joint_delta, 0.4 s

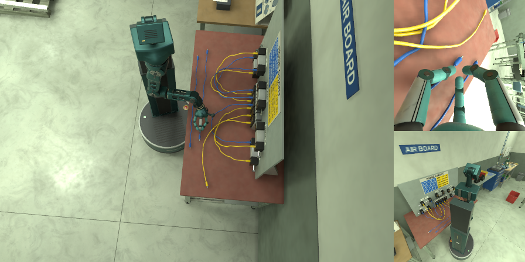R joints -64 -15 111 -23 -59 133, 341 195 52, 74 -26 -62, 2 -92 40, 16, tips 0 -17 152, 14 8 152, -14 8 152. Torso joints 756. Base. Camera 973 -48 2122, -29 10 -95, 25 97 3

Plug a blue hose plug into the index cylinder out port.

R503503496501497505501i500501500m500500500 B500500500
